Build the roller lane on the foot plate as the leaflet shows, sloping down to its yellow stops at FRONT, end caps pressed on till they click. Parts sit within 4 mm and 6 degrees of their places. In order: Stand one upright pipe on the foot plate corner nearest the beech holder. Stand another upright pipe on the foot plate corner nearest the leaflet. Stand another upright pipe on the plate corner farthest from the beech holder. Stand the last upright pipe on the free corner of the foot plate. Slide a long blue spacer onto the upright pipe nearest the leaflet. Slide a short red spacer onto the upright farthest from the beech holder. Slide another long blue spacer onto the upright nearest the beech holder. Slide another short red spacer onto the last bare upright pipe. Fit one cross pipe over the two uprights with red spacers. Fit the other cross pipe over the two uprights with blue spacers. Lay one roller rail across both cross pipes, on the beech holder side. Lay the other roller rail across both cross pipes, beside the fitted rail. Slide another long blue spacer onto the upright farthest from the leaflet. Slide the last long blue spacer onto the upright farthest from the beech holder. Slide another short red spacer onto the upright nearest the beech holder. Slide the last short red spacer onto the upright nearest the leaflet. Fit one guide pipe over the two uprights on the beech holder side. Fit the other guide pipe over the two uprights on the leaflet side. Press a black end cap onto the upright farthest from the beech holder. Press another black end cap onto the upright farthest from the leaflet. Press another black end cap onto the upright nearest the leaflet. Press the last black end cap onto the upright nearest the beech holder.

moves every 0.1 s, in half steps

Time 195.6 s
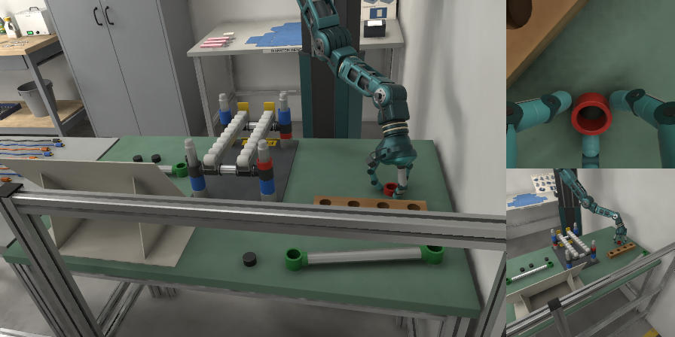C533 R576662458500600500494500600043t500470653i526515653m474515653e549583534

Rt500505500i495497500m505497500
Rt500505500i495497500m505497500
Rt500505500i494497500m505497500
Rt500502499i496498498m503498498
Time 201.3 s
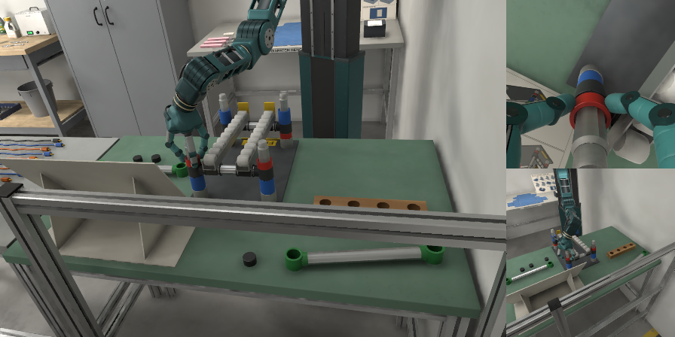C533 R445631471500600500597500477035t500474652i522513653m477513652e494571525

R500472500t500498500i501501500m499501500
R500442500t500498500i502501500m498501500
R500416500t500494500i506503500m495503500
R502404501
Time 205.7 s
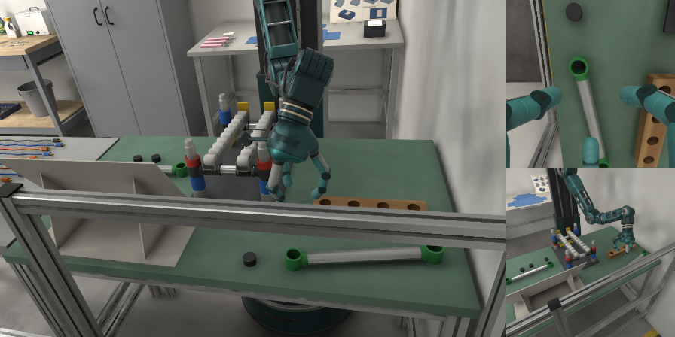C533 R511621407500600500566500575065t500459652i536521653m465520652e513586482

R600576489500440500500
R595576478498438499500
R591572478498440499500
R585564483498446499500
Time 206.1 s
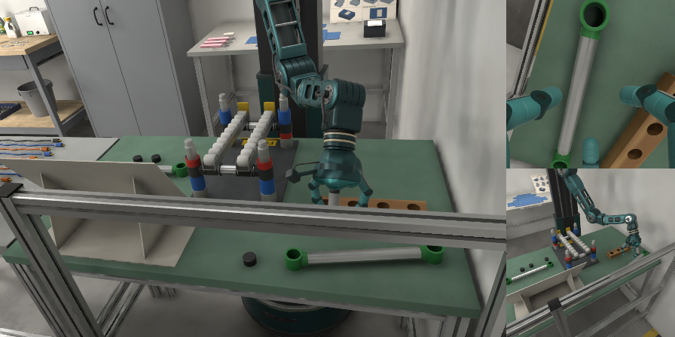C533 R532637405499600501527500596065t500459652i536521653m465520652e519587484

R567550488498458499500
R546536493499470497500
R524518497499484497500
hold
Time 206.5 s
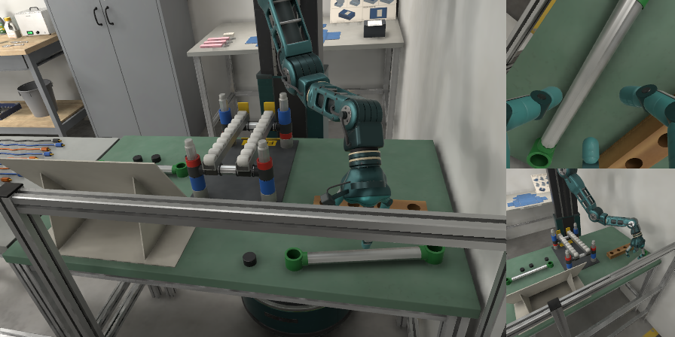C533 R542645403500600501504499600065t500459652i536521653m465520652e522585483

hold
hold
hold
R500520500
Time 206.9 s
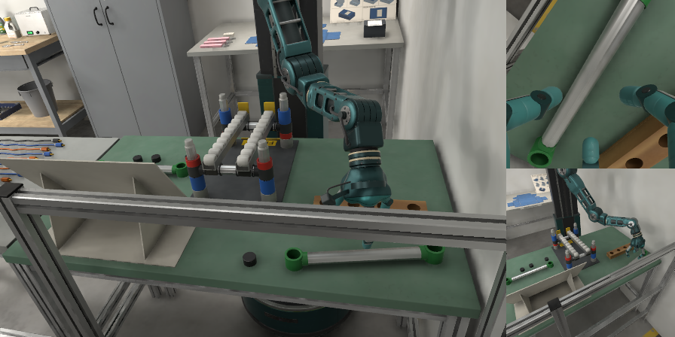C533 R542645403500600500504500600065t500459652i536521653m465520652e522585483

R500540500497502501500
R499552502
R501554503
R500548500500500500500
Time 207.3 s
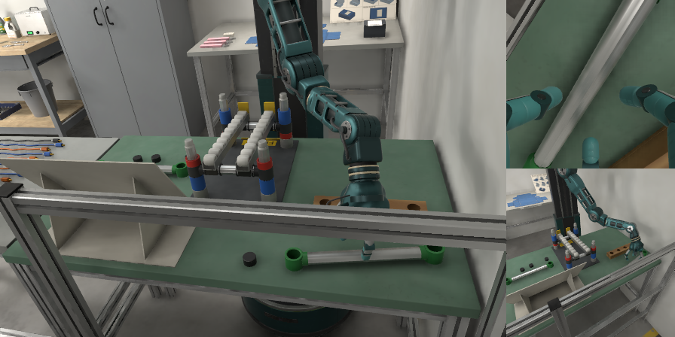C533 R542655403500600500505501600065t500459652i536521653m465520652e522585483

R500536500
R500520500
hold
R500500500
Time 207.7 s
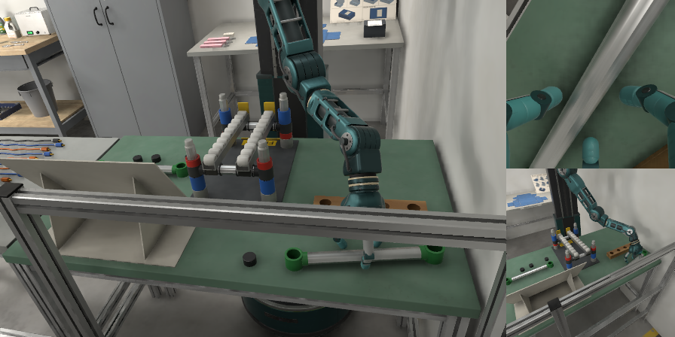C533 R542660403500600500505500600065t500459652i536521653m465520652e523584481

Rt500503500i497498500m502499500
Rt500505500i495497500m504498500
hold
Rt500505500i495497500m504497500
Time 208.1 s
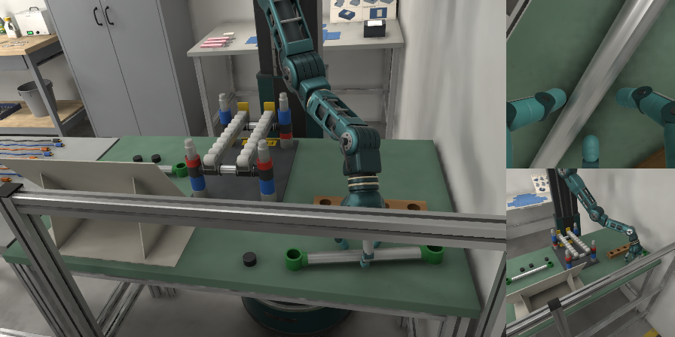C533 R542660403500600499505501600057t500463652i532518653m467519652e523584481

Rt500505500i495497500m504498500
Rt500505500i495497500m504498500
Rt500505500i495497500m504498500
Rt500499500i495497500m504498500
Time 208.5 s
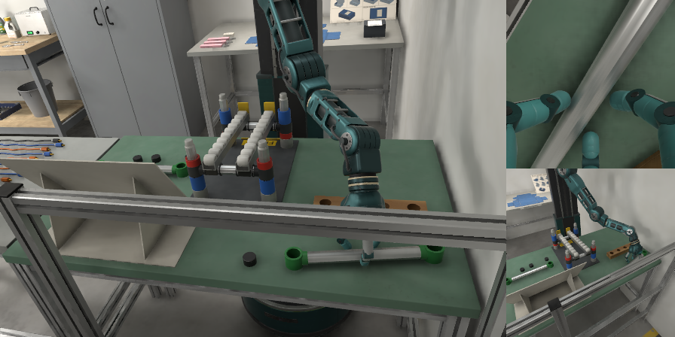C533 R542660403500600499505501600045t500469652i526515653m472516652e523584481

Ri495497500m504498500
Ri495497500m504498500
Ri495497500m504498500
Ri495497500m504498500
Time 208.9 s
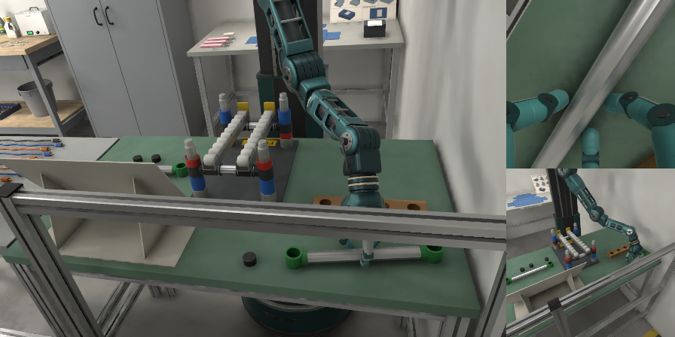C533 R542660403500600500505500600039t500466653i520512653m477514652e523584481

Ri495497500m504498500
Ri494497499m504498500
Ri494497499m504498500
Ri494497499m504498500
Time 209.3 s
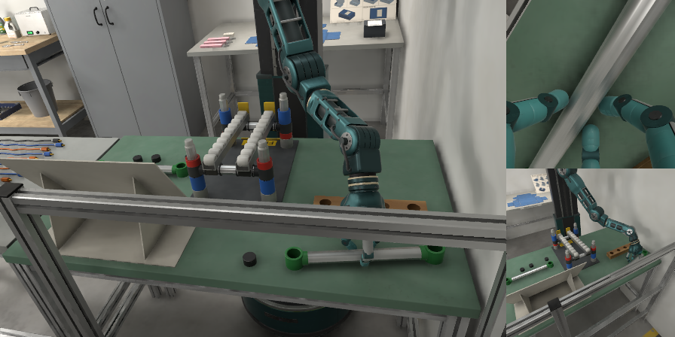C533 R542660403500600500505500600032t500466652i515509653m481511652e523584481

Ri495497500m504498500
Ri495497500m504497500
Ri495497500m504497500
Ri494496499m504497500
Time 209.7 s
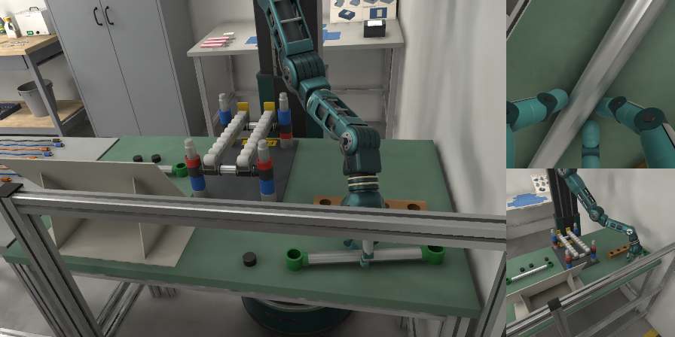C533 R542660403500600500505501600026t500465653i512507654m485508653e523584481

Ri493496499m505497500
Ri493496499m505497500
Rm505497500
Rm505497500
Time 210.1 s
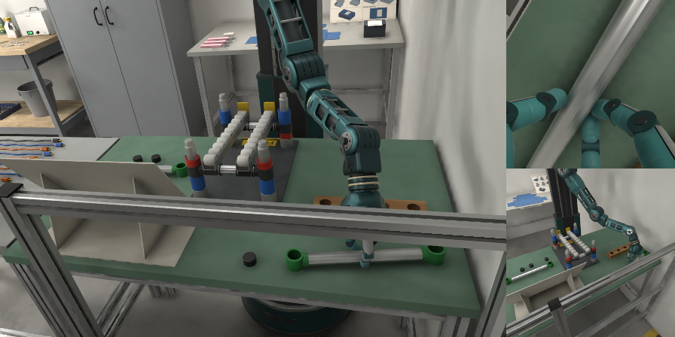C533 R542660403500600499505501600021t500464653i508505654m490506653e523584481

Ri495497498m505497500
Rm504498499
Rt500509498i488493493m509495494
Rt500516495i480489486m516491488
Rt500521492i475486481m521488483
Rt500520493m520489485
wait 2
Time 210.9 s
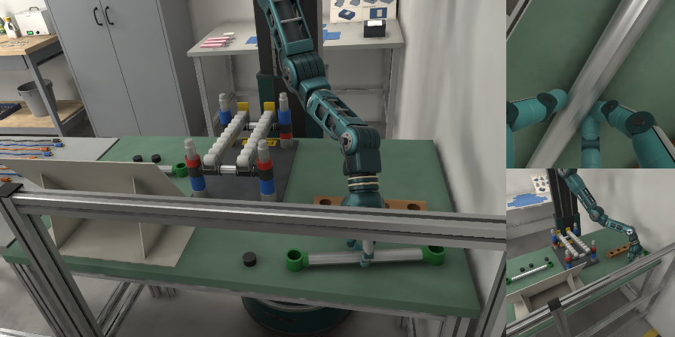C533 R542660403500600499505501600015t500465652i506503653m495503651e523584481

R500478500
R497454501
R481434506501506498500
R460426516501512498500
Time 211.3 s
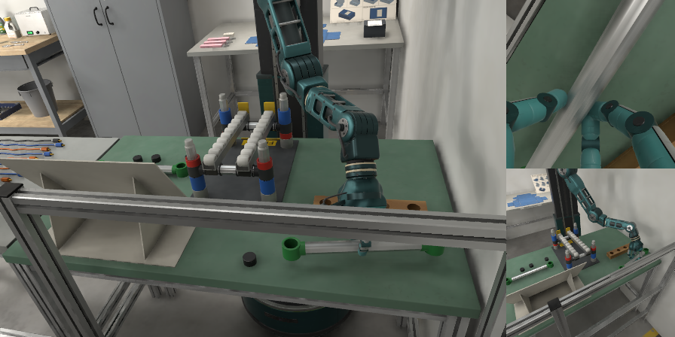C533 R540650404501600500508500600015t500465652i506503653m495503651e521586484

R439420526500518500500
R421416533502522501500
R411416538502526501500
R408418538502526501500
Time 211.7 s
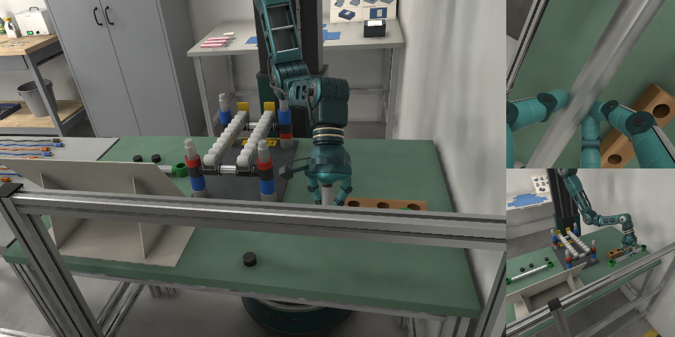C533 R523632411500600499524500597015t500465652i506503653m495503651e515591490

R406424542502528501500
R403428545502528501500
R400432545502530501500
R398438549502530501500
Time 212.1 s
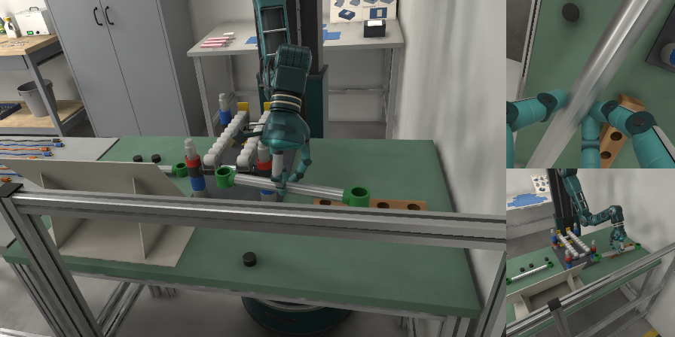C533 R503618420500600499543500590015t500465652i506503653m495503651e508593493

R394444551502530501500
R393450552502530501500
R392456554502530501500
R392462557502530501500
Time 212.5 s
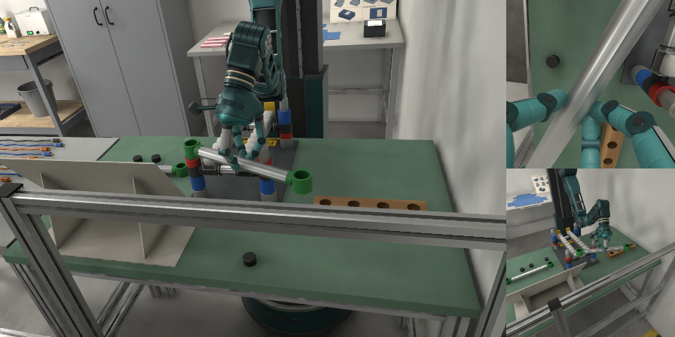C533 R481608431500600500561500579015t500465652i506503653m495503651e500594494

R390468557502530501500
R389470559500530500500
R387470558500530500500
R390470557502528501500
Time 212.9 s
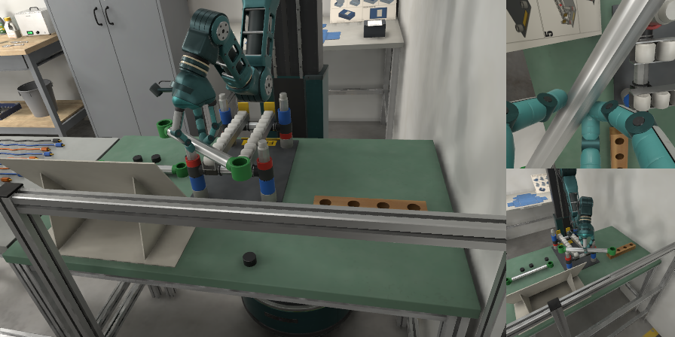C533 R461602442501600499575500566015t500465652i506503653m495503651e490593495

R396474555502528501500
R407480550502528501500
R428486540502522501500
R451492529501516503500
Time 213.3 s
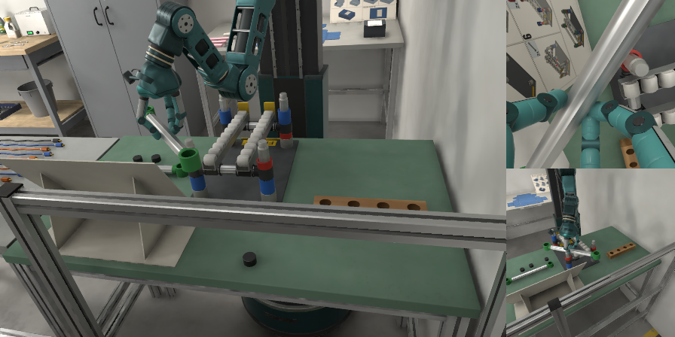C533 R440598453501600500587499549015t500465652i506503653m495503651e480591496

R475496515
R494498505
hold
hold
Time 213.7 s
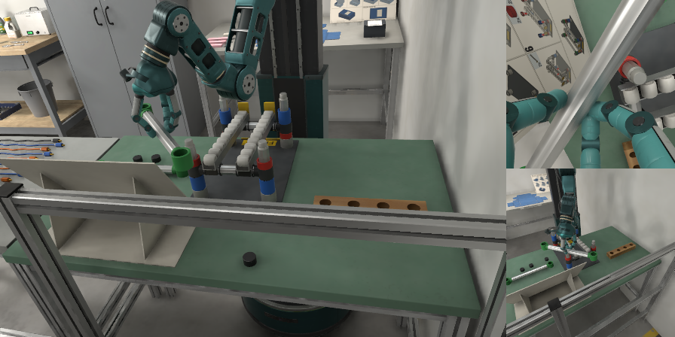C533 R438598454500600500588500548015t500465652i506503653m495503651e479591497

R500498500
B499500504
B497500511
B494500520
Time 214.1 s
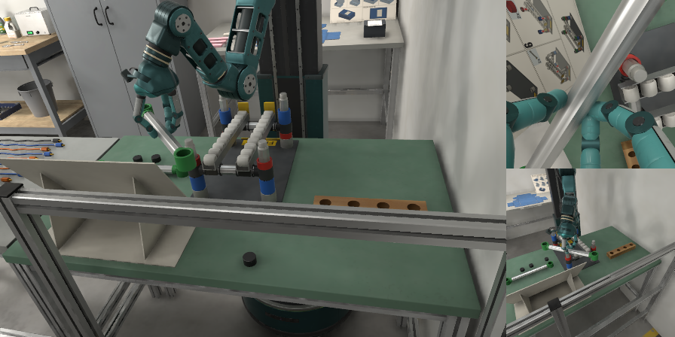C533 R440598453500600500587500549015t500465652i506503653m495503651e480591497

B492500528
B490500536
R504498501 B488499544
B486499551
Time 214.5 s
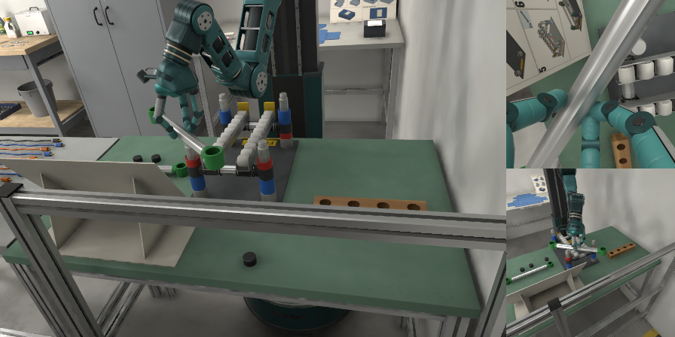C533 R451598451500600500582500557015t500465652i506503653m495503651e487591498

B484499557
B482499562
B480499568
B479499573
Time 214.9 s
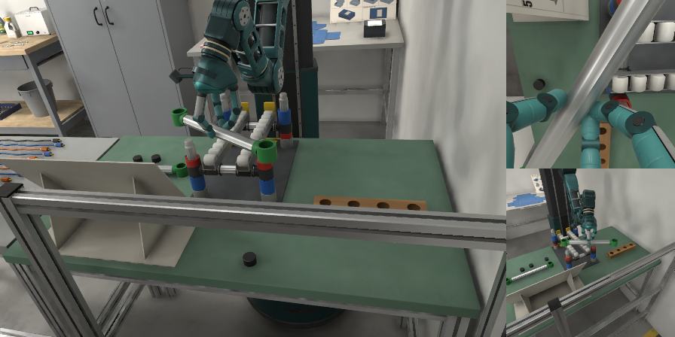C533 R475598448500600500568500573015t500465652i506503653m495503651e499591501

B478498577
R500498500 B478498581
B477498582
R500498500 B476498582
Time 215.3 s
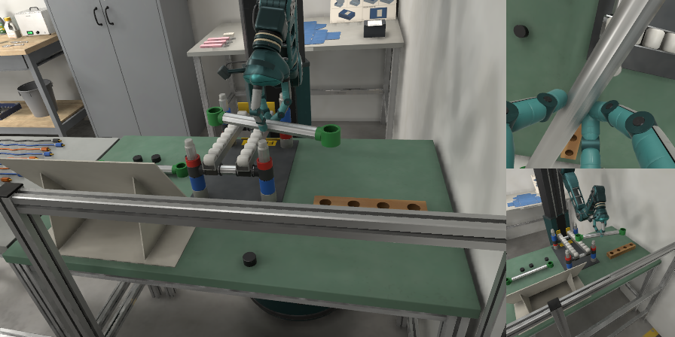C533 R503598452500600500549500587015t500465652i506503653m495503651e513591509

B476498584
B476498585
B476498584
B477498582
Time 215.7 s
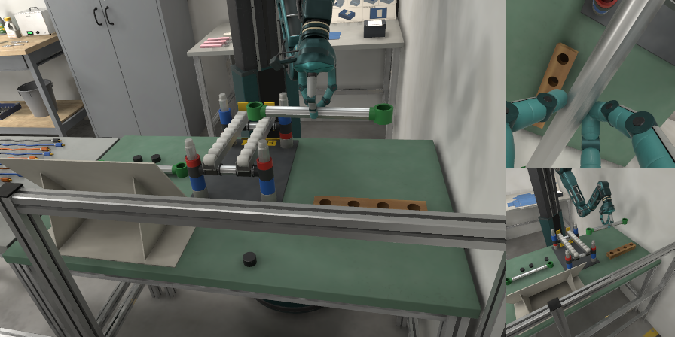C533 R530598463500600500526500597015t500465652i506503653m495503651e526591520

B478498579
B479498576
B479498572
B481498567
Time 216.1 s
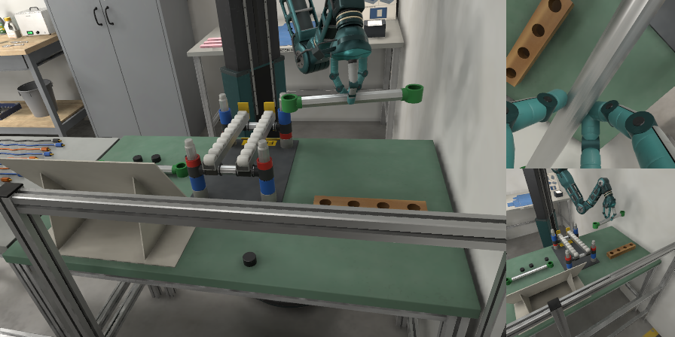C533 R552598478500600500503500600015t500465652i506503653m495503651e535591533

B482498561
B484499556
B486499549
B488499543
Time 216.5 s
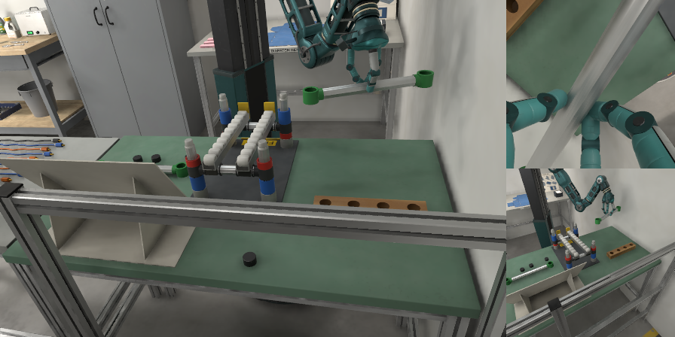C533 R564598492500600500487500599015t500465652i506503653m495503651e539591544

B490499536
R498498499 B493499528
B495499520
B497499512
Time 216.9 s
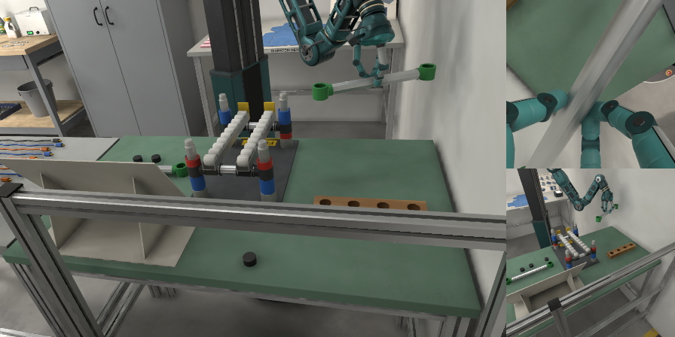C533 R569598498500600500481500598015t500465652i506503653m495503651e541591550

R499500497 B497499504
B491499498
B479499493
B466500486
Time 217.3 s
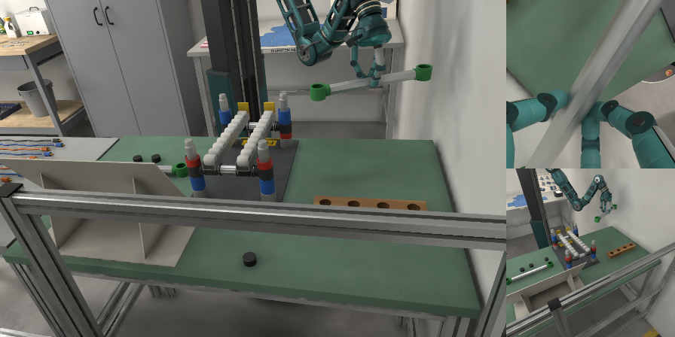C533 R568599500499600500480500598015t500465652i506503653m495503651e538591553

B455500479
B446501477
R492494504 B439501475
B435502473
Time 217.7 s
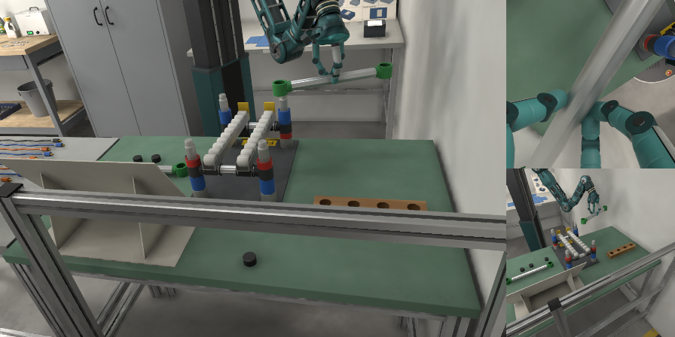C533 R540598513500600500485500599015t500465652i506503653m495503651e518591564

R500498500500502500500 B434502474
B436502475
B441502478
B447502480
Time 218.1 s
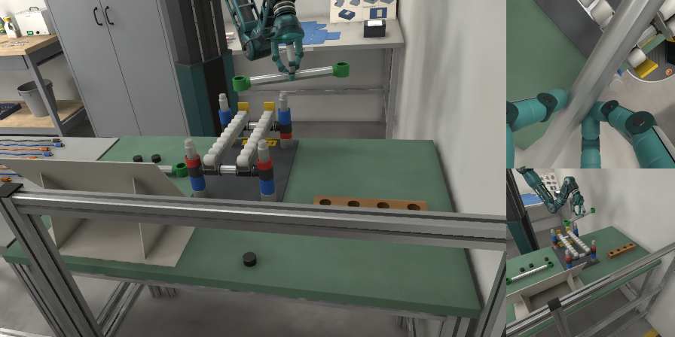C533 R514598526500600500493500600015t500465652i506503653m495503651e494591579

B456502484
R507502497 B467502488
B480501494
B492501500
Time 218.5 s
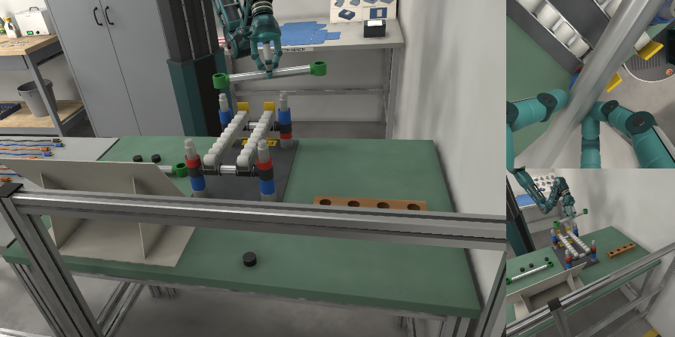C533 R501597533500600500496500600015t500465652i506503653m495503651e482591588

R506502495
hold
hold
hold
